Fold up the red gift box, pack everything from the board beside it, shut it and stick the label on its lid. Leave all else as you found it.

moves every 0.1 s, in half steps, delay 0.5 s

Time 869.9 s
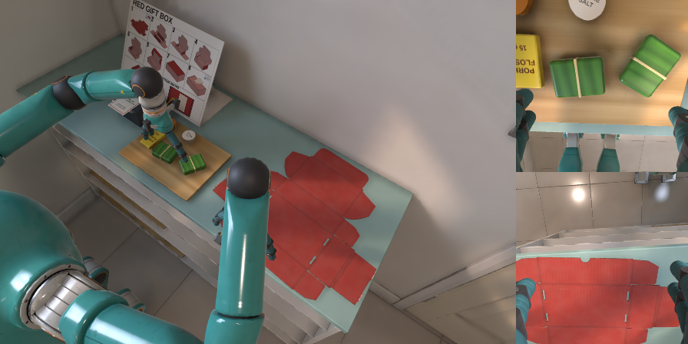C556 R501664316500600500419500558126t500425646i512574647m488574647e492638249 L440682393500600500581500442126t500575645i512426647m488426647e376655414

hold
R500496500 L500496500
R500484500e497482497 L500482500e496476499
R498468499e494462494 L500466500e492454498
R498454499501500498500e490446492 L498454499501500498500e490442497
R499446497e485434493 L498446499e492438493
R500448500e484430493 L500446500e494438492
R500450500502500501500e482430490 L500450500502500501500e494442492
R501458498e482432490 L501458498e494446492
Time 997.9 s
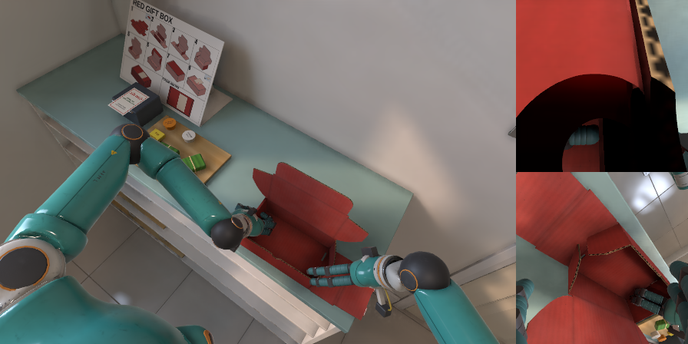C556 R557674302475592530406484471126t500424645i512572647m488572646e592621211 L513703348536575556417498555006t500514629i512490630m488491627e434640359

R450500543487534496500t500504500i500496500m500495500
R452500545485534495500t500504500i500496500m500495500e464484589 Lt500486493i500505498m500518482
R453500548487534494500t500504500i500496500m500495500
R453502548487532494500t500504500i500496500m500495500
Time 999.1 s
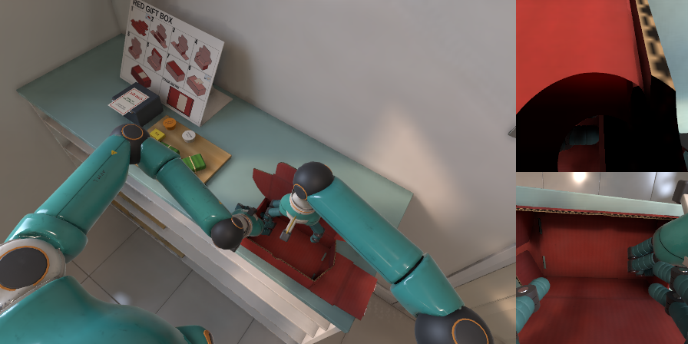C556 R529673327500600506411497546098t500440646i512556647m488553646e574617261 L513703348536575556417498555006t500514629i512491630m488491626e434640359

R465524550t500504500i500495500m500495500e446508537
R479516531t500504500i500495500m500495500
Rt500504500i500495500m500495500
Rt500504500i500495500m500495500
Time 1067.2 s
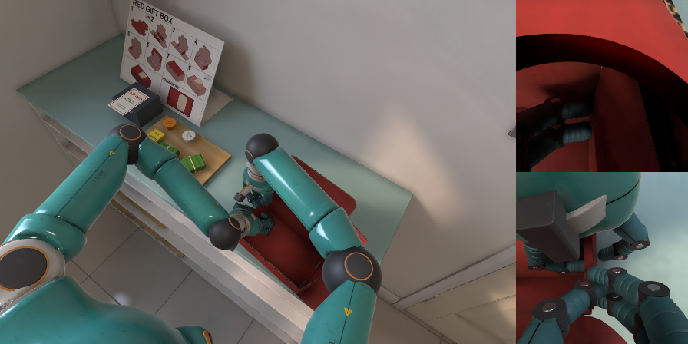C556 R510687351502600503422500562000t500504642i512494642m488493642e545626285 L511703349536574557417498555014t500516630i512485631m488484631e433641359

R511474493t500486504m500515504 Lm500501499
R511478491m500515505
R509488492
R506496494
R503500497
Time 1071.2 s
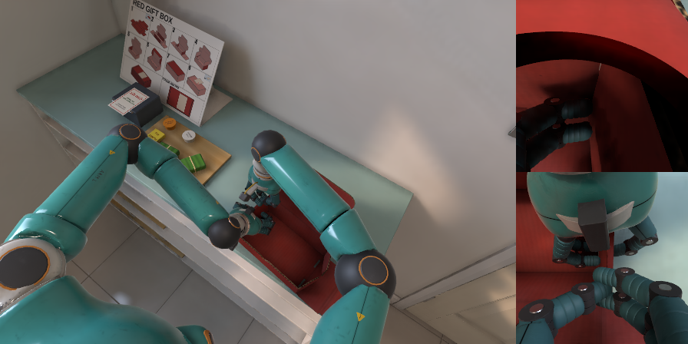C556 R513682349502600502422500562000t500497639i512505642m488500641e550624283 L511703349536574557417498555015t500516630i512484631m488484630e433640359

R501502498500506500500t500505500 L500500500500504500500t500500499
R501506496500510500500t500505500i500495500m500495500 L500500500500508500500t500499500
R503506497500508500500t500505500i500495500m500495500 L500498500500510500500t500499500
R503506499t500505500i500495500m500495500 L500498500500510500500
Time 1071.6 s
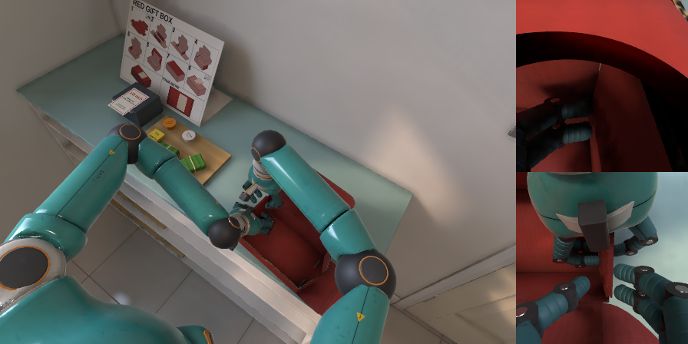C556 R513682349502600502422500562023t500479645i512519646m488519647e550624283 L511703349536574557417498555015t500516630i512484631m488484630e433640359

R500506500t500501500i500499500m500499500 L500498500501508498500
R500506500t500508497i500494498m500494498
Rt500502500i500498500m500498500 L500500500500500500500t500499500i500501499
Rt500506497i500495498m500494498
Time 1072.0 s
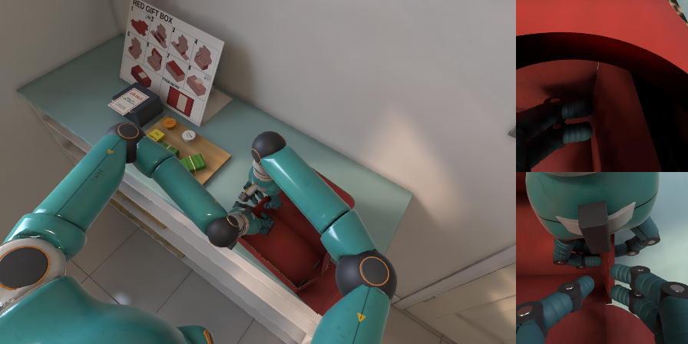C556 R513682348502600502424500565015t500484645i512516646m488515647e550624283 L511703349538574556418498558015t500517629i512484631m488484630e432640360

Rt500511495i500491496m500490496
Rt500498502i500501501m500501501
Rt500495503
Rm500505502
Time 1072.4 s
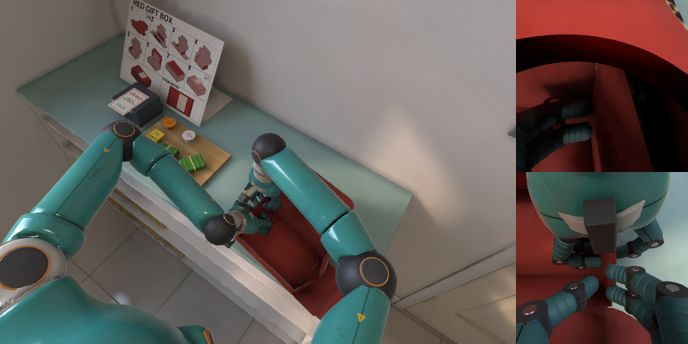C556 R513683348502600502425500566003t500490644i512510646m488510646e550625283 L511703349541574554421498562015t500517629i512484631m488484630e429639360

R500502500t500497501
R497506501
R495510503
R495512503
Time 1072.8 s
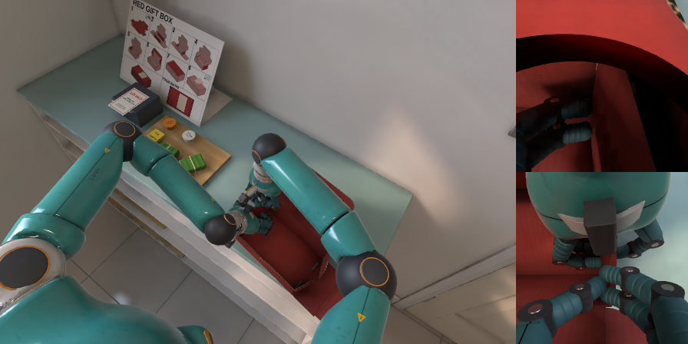C556 R513683348502600502425500566000t500495642i512506644m488505645e550625283 L511703349541574554421498562015t500517630i512484630m488484630e430639360

R497514501e497500501
R503516499
R505520497 Lt500499499
R505524497i500505502
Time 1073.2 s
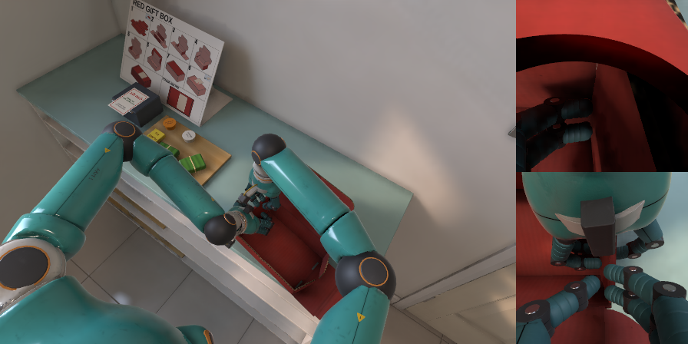C556 R513684348502600502425500566004t500489645i512510647m488510647e550625283 L511703349541574554421498562015t500517630i512484630m488484630e430639360

R505528497i500506503
R506528496i500508504m500502502
Ri500509505 Li500501500
Ri500510505m500503503
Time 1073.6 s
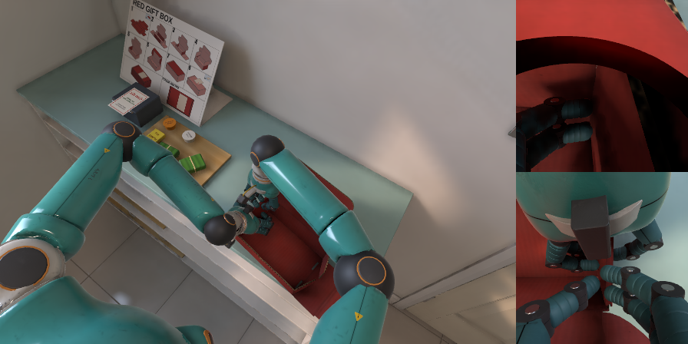C556 R513685349502600503425499566002t500489645i512506645m488509646e550625283 L511703349541574554421498562015t500517630i512484630m488484630e430639360

Ri500511506m500504503
R506524496i500512506 Li500501500
R505512497i500513507m500504504
R503498499i500514506
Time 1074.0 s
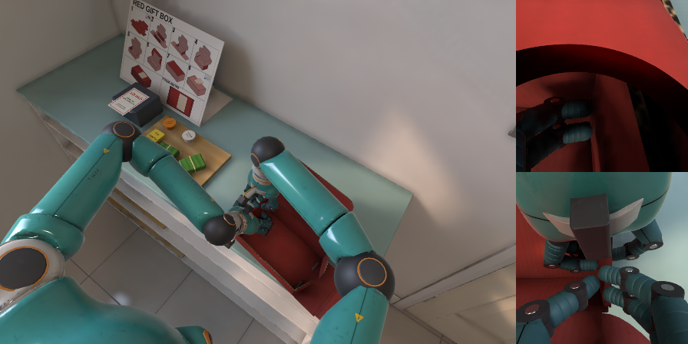C556 R512686349501600504425499566000t500489645i512505644m488508645e550625283 L511703349541574554421498562015t500517629i512484630m488484630e430639360

R500486500i500513506m500503503
R499476502i500512504m500501501
R497478501i500507502m500498499
Ri500495497m500497498
Ri500491496
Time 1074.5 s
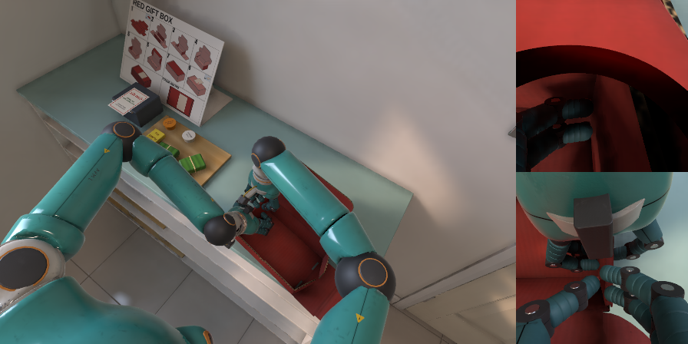C556 R513685349501600503425499566002t500489645i512506645m488509646e550625283 L511703349541574554421498562015t500517629i512485631m488484630e430639360

L500502500
R503500499499500497500t500496500i500499498m500503499
R506494494494502494500t500488500i500510499m500512499
R510488489489502488500t500480500i500519500m500520500
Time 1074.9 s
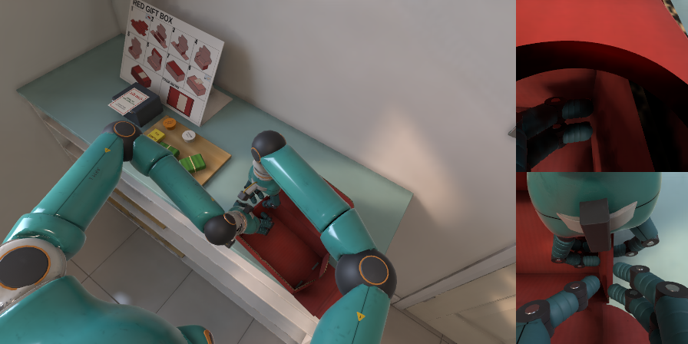C556 R513682349502600502425500566010t500489645i512519651m488513649e550623283 L511703349541574554421498562015t500517629i512485631m488484630e430639360

R513486487488500486500t500475500i500525500m500525500
R514484488488500486500t500473500i500527500m500527500 Li500500499
R514484488488500486500t500473500i500528500m500528500 Li500499500
R513486485486500485500t500474500i500528500m500528500 Li500499500
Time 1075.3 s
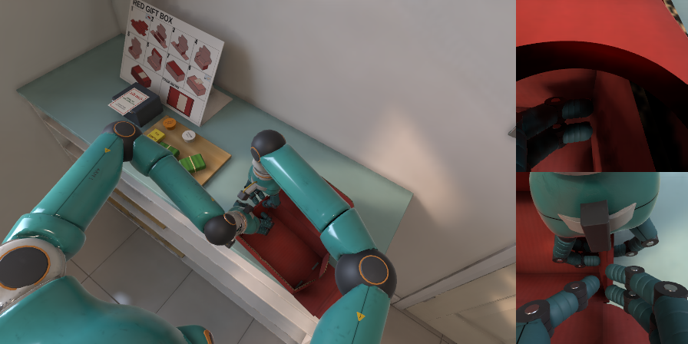C556 R513681348503600502425501566006t500488646i512511647m488511647e549623283 L511703349541574554421498562015t500517629i512485631m488484630e430639360

R513484485486502485500t500472499i500528499m500527499 Li500501500
R513484487486502485500t500479499i500516500m500516500 Lt500498500i500501500
R513486485486500485500t500489499i500512499m500512499e475474506
R516490484488500486500t500496500e480472504
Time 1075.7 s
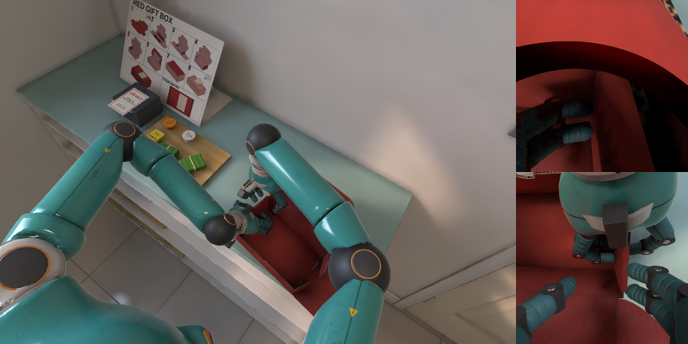C556 R516678346512599494426513566057t500462646i512536647m488536647e546620285 L511703349541574554421498562015t500517629i512485631m488484630e430639360

R516502482491500489500t500499500e496488499
R516516482494500494500e507502498 Li500501500
R512516489 Lt500500499
R505504497498500499500
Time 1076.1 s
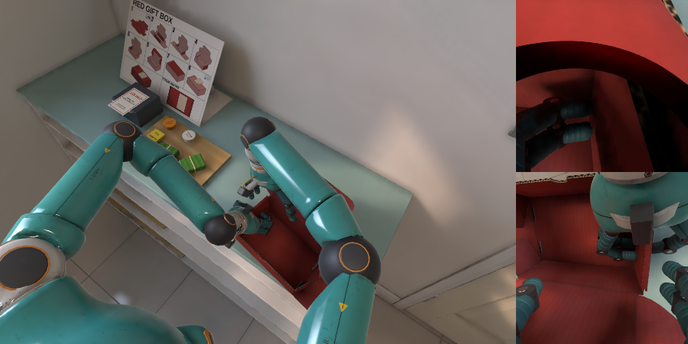C556 R519675343522596485429526565117t500432646i512566647m488566647e541617286 L511703349541574554421498562015t500517629i512484631m488484630e430639360

hold
hold
R501508498500506500500
R501516498500510500500 Li500502500
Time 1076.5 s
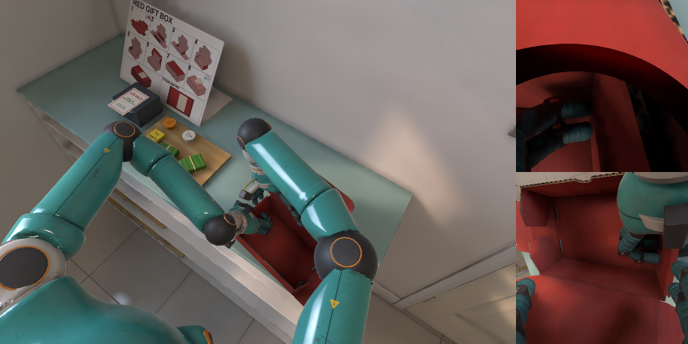C556 R522674339531592477432538562126t500425646i512574646m488574646e540614286 L511703349541574554421498562014t500516630i512484631m488484630e430639360

R500518500500508500500
R499516502
R499514502
R500516500
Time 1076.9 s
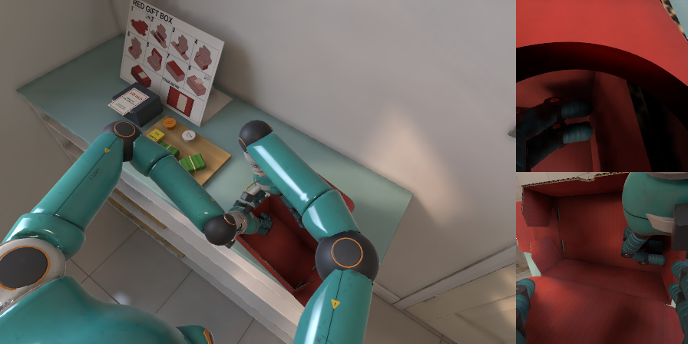C556 R523675338531592476432539562126t500425645i512574646m488574646e540614286 L511703349541574554421498562015t500516629i512484631m488484630e430639360

R500520500
R500524500 Li500500499
R501524498 Lt500499500
Rm500502499 Lt500499500
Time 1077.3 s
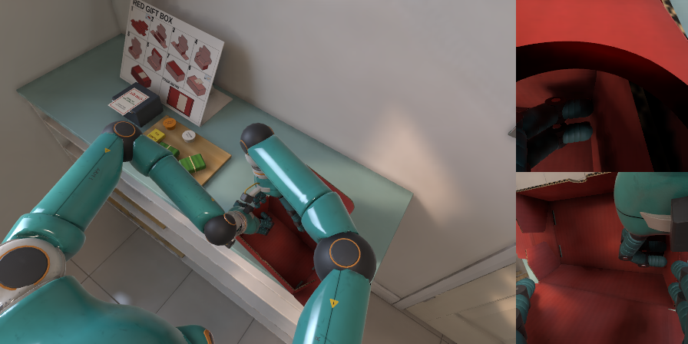C556 R523678338530592474435539565126t500425645i512574647m488574646e540616287 L511703349541574554421498562014t500517629i512485631m488484630e430639360

Ri500502499
hold
Ri500502500m500502500
Ri500502500m500502500
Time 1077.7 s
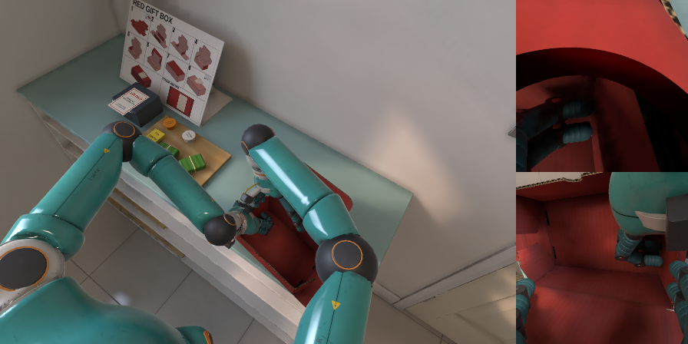C556 R523679338528593476435536566126t500425645i512573647m488573647e541617286 L511703349541574554421498562015t500517629i512485631m488484630e430639360

hold
Lt500498499
R503520497
Ri500500501
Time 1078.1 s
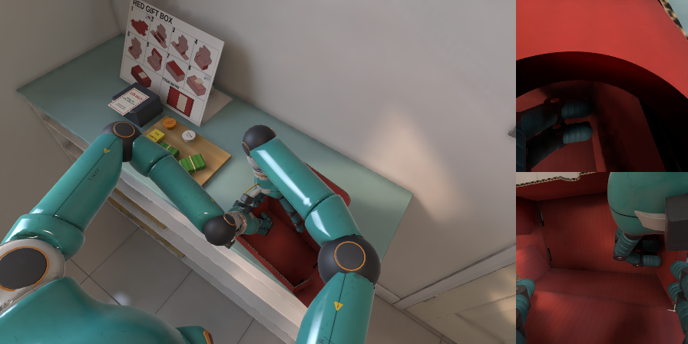C556 R523679338527594477434535567126t500425645i512574646m488573646e541617286 L511703349541574554421498562015t500517630i512484630m488484630e430639360

R504520495490500491500 Lt500497499
R506518494i500499501m500499500
R506522494489500488500
R504524493489500488500
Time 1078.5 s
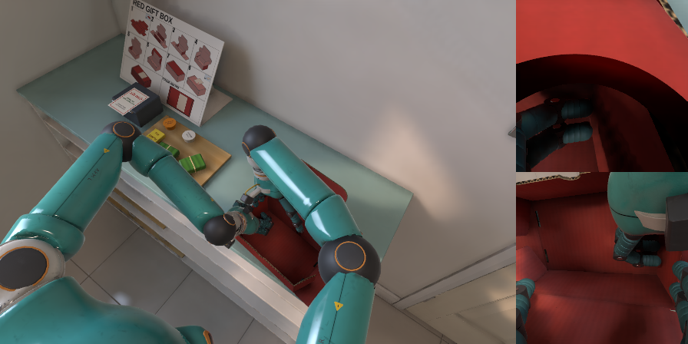C556 R523679339527594477434535567126t500425645i512575646m488575646e542617286 L511703349541574554421498562016t500518630i512484630m488484630e430639360

R504528493487500487500i500499500
R504532493
hold
Ri500499501
